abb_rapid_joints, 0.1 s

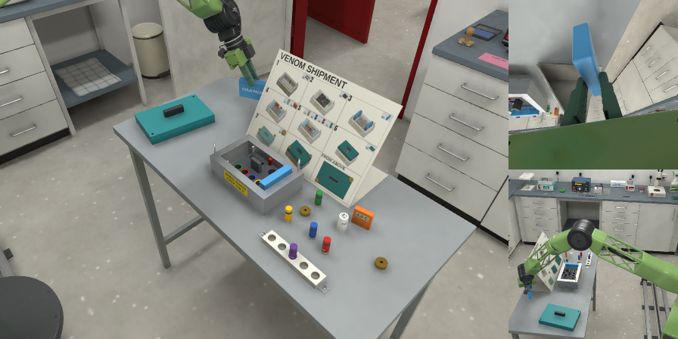R joints -17 63 74 -42 35 90, 1083 216 114, 35 -29 -89, 65 76 0, 21. Torso joints 816. Base. Camera 721 -900 818, 22 70 -68, 95 -31 -1
MoveAbsJ [-17.0,62.6,74.2,-41.5,35.2,90.4], vmax, fine, tool0;
g_MoveTo 21.4;
Set_torso [815.7];
Set_base [0.0,0.0,0.0];

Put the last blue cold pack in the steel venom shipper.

MoveAbsJ [-17.0,61.8,74.3,-40.8,35.8,89.5], vmax, fine, tool0;
g_MoveTo 0.4;
Set_base [0.1,-0.2,0.0];
